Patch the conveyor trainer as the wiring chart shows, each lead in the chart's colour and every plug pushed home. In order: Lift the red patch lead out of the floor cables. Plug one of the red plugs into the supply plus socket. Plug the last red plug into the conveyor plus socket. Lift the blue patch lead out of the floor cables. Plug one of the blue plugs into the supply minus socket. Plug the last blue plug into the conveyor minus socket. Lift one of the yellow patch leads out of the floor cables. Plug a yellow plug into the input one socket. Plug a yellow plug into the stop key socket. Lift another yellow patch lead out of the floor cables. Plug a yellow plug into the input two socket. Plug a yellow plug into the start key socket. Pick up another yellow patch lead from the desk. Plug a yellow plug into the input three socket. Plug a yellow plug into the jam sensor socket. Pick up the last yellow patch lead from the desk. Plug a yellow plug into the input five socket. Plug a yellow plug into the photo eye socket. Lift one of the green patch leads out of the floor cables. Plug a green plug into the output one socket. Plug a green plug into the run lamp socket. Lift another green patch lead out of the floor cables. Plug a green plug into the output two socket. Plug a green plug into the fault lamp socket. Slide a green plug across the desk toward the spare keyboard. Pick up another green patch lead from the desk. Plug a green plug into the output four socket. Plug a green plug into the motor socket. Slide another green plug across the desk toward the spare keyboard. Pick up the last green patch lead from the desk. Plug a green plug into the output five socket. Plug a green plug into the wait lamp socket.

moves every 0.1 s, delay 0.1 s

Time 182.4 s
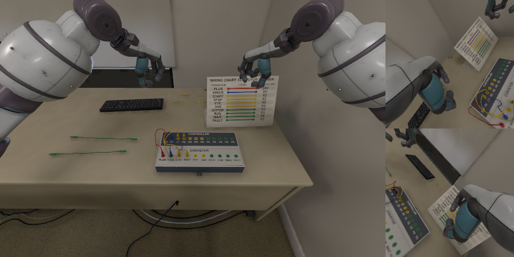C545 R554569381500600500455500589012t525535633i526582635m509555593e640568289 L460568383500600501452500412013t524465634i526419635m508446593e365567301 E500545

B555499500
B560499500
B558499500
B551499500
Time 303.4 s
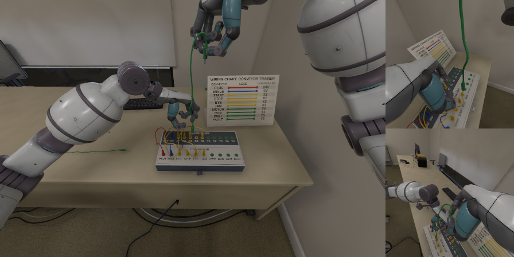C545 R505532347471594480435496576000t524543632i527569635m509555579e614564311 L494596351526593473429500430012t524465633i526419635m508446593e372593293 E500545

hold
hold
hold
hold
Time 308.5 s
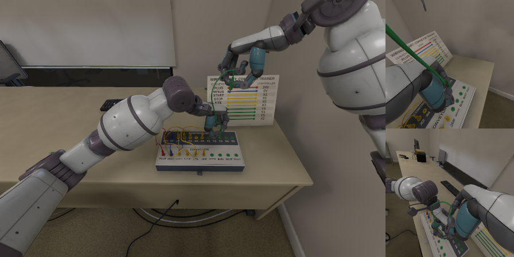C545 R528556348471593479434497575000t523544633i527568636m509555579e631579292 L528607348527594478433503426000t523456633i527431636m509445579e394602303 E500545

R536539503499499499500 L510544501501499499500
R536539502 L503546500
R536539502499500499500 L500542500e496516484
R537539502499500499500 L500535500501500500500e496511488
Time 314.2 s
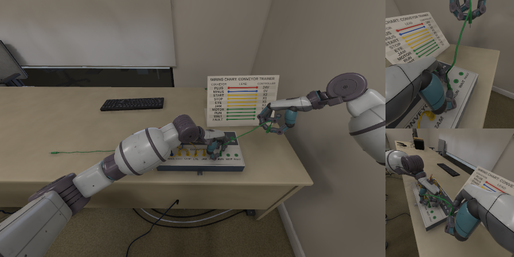C545 R574605351472593475433500575000t524543633i527568636m509555579e654589249 L532641348530592477433503426013t524465633i526418635m509446593e397617291 E500545

L492488505
L488483508
L485479511
L483472512
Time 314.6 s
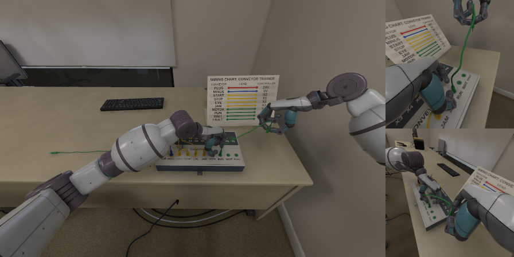C545 R574605351472593475433500575000t524543633i527568636m509555579e653589249 L529636350530592477433504426013t524465633i526418635m509446593e395615293 E500545

L484464512
R497499503 L486455510
R493496507 L488450508e493475516
R485492515 L485452509e491475514
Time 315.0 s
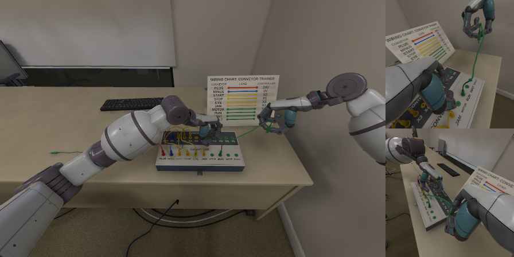C545 R573604351472593475433500575000t524543633i527568636m509555579e653589249 L522622355531592477433504425013t524465633i526418635m509446593e391608297 E500545

R477488523501500500500 L478460512499499500500e488477509
R468485530 L468474515499498500500
R463482533501501500500 L457486518499497500500
R458482533501501500500 L451496520499497501500
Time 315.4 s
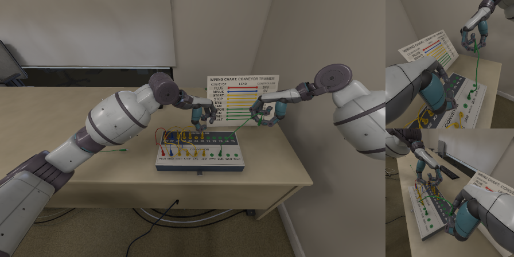C545 R562599361472593475433500574000t524543633i527568636m509555579e643593267 L511604360531593478435503424013t524465633i526418635m509446593e383597299 E500545

R455485530502501500500 L447500521499497501500
R452490526 L447501521499497501500
R449495521502501500500 L447501521499497501500
R446498515 L453500519499497501500
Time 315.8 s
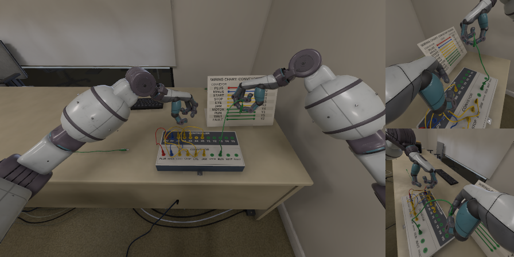C545 R546594372472593477434499575000t524543633i527568636m509555579e633594280 L492604368531593478438501422013t524465633i526418635m509446593e374595294 E500545

R445501509502501501500 L460501516499497501500e482490490
R449507504503501501500 L473501511e488492493
R456515500 L484500507
R469526498 L494499502
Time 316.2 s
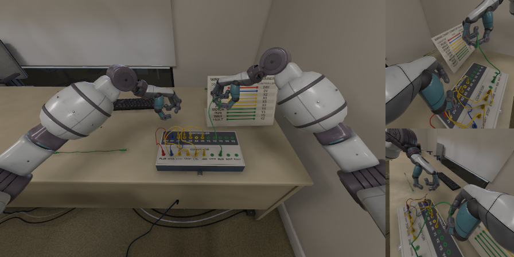C545 R524594377471593479434497576000t524543633i527568636m509555579e621597291 L476604375531592477441500419013t524465633i526418635m509446593e367591289 E500545

R481538498
R495547499
R504552499
R509554499
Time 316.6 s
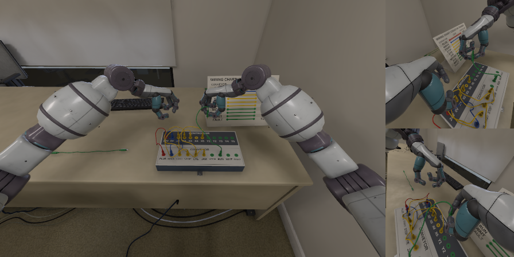C545 R515608377471594480435496576000t524543633i527568636m509555579e616604290 L474604376530593478441500419013t524465633i526418635m509446593e366591289 E500545

R509550500
R506543500501500500500
R503535500
R501524500
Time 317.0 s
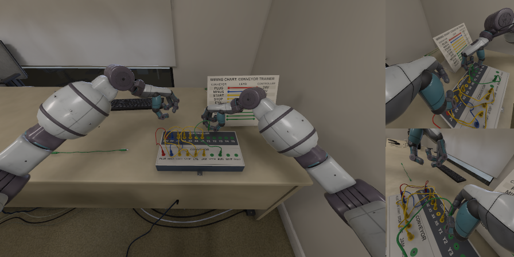C545 R518631377471594480435496576000t524543633i527568636m509555579e617613280 L474604376530593478441500419013t524465633i526418635m509446593e366591289 E500545

R500513500
R500506500
hold
hold
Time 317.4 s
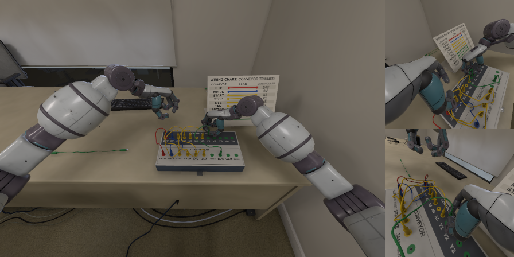C545 R518636377471594480435495576000t524543633i527568636m509555579e616614279 L474604376530593478441500419013t524465633i526418635m509446593e366591289 E500545

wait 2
R500500499
R500501499
R500503499
R500503499499500500500
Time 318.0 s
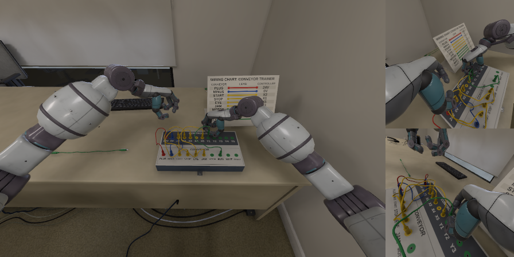C545 R518636377471594481435495576000t524543633i527568636m509555579e617614279 L474604376530593478441500419013t524465633i526418635m509446593e366591289 E500545

R500504499
R500504500
R500506500
R500506500
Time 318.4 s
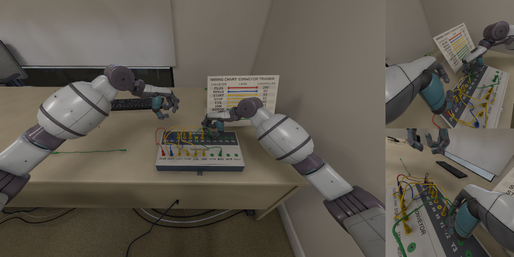C545 R518638376471593480435496576000t524543633i527568636m509555579e616615279 L474604376530593478441500419013t524465633i526418635m509446593e366591289 E500545

R500506500e502499499
R500506500
R500507500
R500509499 L500501501
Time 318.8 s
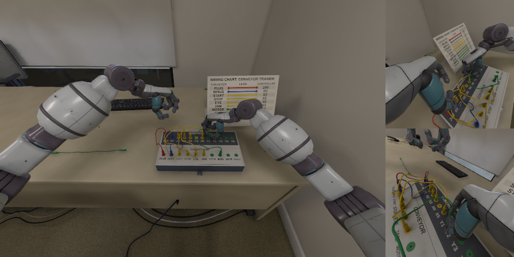C545 R518640376471593480435496576000t524543633i527568636m509555579e617615279 L474604376530593478441500419013t524465633i526418635m509446593e366591289 E500545

R500509500
R500509500
R500511499
R500512499t503518492
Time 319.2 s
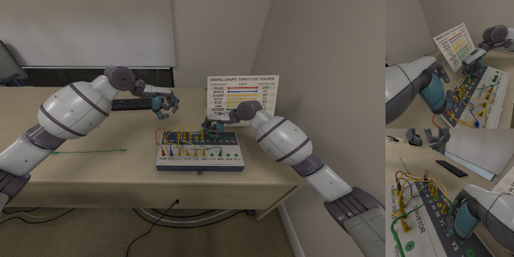C545 R518642377471593480435496576000t525543633i528568635m509555579e617616278 L474604376530593478441500419013t524465633i526418635m509446593e367591290 E500545

R500514499
R499513499
R500514499t501519491
R500501500
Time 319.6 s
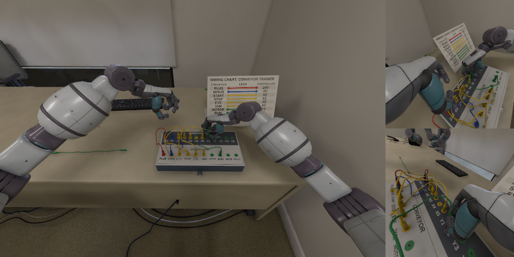C545 R518643377470593480435495576000t525543633i528568635m509555579e616616278 L474604376530593478441500419013t524465633i526418635m509446593e367591290 E500545

hold
hold
hold
hold
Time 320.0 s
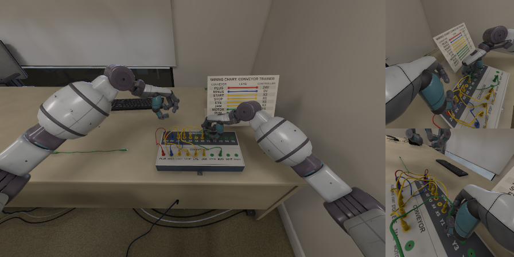C545 R518642377471594480435496576000t525543633i527568635m509555579e616616278 L474604376530593478441500419013t524465633i526418635m509446593e366591289 E500545

hold
hold
hold
R500500500
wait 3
Rt502514494i503487493 L495498499500499500500
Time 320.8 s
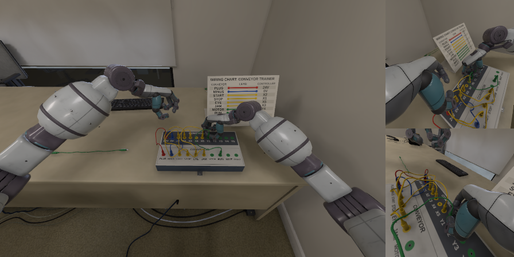C545 R518642376471593480435496576000t525543633i527568635m509555579e616616278 L474604376530593478441500419013t524465633i526418635m509446593e366591289 E500545

Rt501504498i501496498 L489494499500498501500
Rt500499500i498500500 L479487498501497502500
Ri496501500 L470481497501496503500
R500500500t500499500i499501499 L461476495501494503500
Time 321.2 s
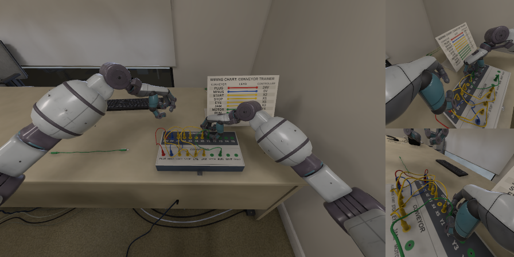C545 R518642376471593480435496576000t524543633i529569636m509555579e616616278 L469602376530593479443499418013t524465633i526418635m509445593e364589287 E500545

R502498500t500499500i499501499 L455474495501493503500
R505494502t501496500i499503499 L453472494501493504500
R508489505t500493500i498509499m500499505 L453472495500493504500
R512484508t500492500i498512499m500500507 L453472494500493504500e476474480
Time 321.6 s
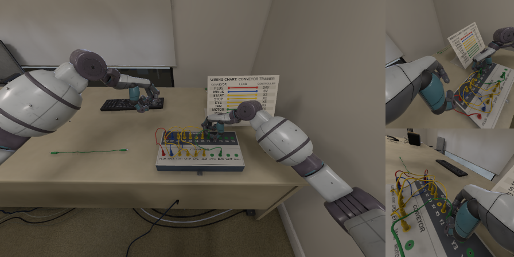C545 R520641377471593480435496576004t525540633i527572635m509555579e617615278 L449590374526595484452499412013t524465633i526418635m509445593e351579278 E500545

R515479511t500496500i499508500m500500507 L453475495501493504500
R516472511m500500508 L453483495501493505500
R516466511t500501500m500500507 L454494494500493504500
R514458510i500499500m500500505 L454508494500493504500
